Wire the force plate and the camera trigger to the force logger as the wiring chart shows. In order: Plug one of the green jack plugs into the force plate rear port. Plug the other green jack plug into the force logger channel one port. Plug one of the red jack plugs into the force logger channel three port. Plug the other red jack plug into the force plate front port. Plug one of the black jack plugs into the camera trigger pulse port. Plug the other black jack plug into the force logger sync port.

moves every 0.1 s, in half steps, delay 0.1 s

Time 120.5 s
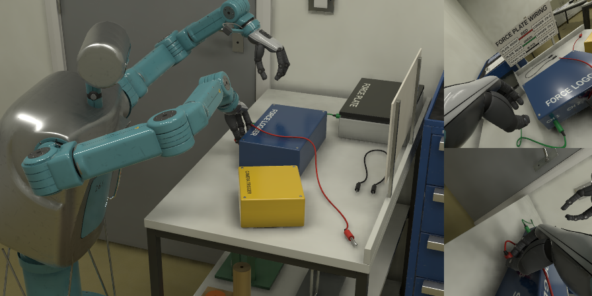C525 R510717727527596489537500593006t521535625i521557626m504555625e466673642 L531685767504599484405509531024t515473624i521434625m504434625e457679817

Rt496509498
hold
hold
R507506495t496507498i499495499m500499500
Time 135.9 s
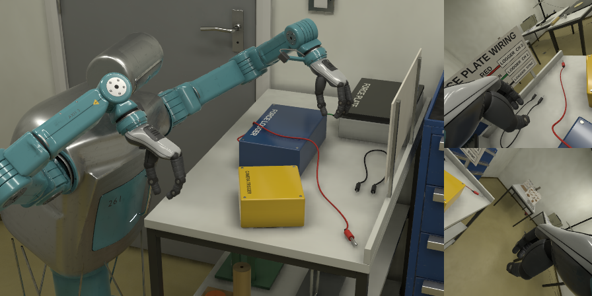C525 R466678583501599484588492453022t515528624i521565625m504565625e391657557 L566685696500599484419510558024t515473624i521434625m504434625e514679772

L491500428500482497500
L490500427498482496500
L488502429498480496500
L488504429498480496500e519472451
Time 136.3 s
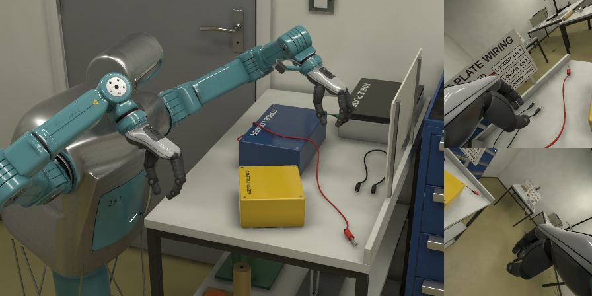C525 R466678583501599484588492453022t515528624i521565625m504565625e391657557 L564685682504598483413512548024t515473624i521434625m504434625e519675764

L488504429500482497500e517468447
L487502427500482497500
L490504430498482496500
L493510430500480497500
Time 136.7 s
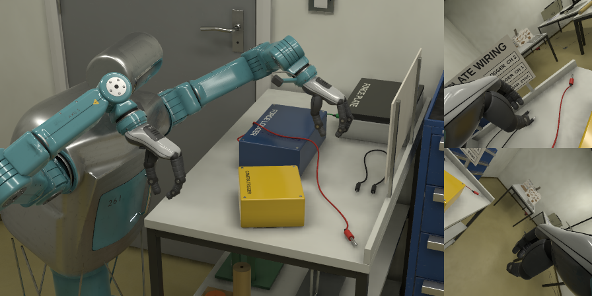C525 R465678583501599484588492453022t515528624i521565625m504565625e391657557 L561686667509598484407514535024t515473624i521434625m504434625e523669753

L494510431500480497500
L496510429498480499500
L497512428498480499500
L497514428500480500500e501480413
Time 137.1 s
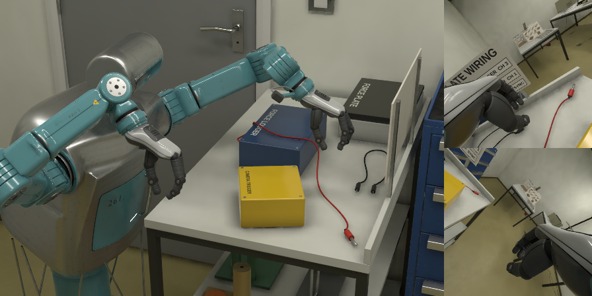C525 R466678583501599484588492453022t515528624i521565625m504565625e391657557 L561688652512598485403515521024t515473624i521434625m504434625e526665738

L498516429502480501500e497484415
L501516429500478500500e493488414
L503520430500478500500
L504524431500478503500
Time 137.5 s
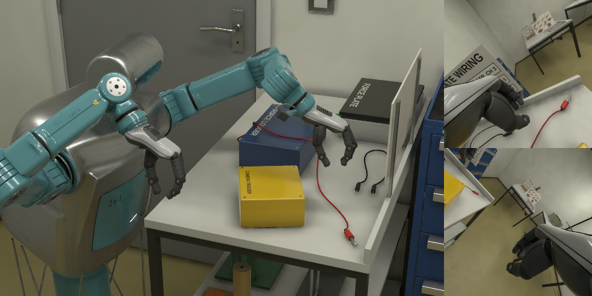C525 R466677583501599484588492453022t515528624i521565625m504565625e391657557 L561691637514598487401514506024t515473624i521434625m504434625e525662720

L507528434501478506500
L509532438501478506500
L512536440501478506500
L516542446499478507500
